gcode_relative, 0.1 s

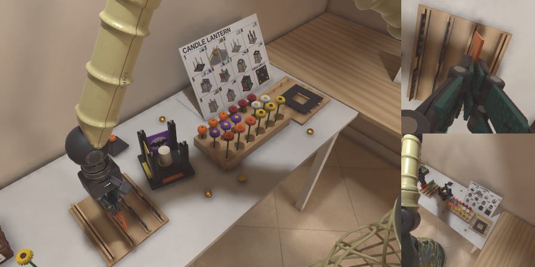R 775 -198 167, 0 0 -100, 75 67 0, 2. Base. Camera 552 228 878, -1 -69 -73, -100 2 0

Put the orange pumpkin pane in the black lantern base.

G91 G1 X-3.0 Y-4.6 Z3.3 A0.0 B0.1 C1.7 S0.0
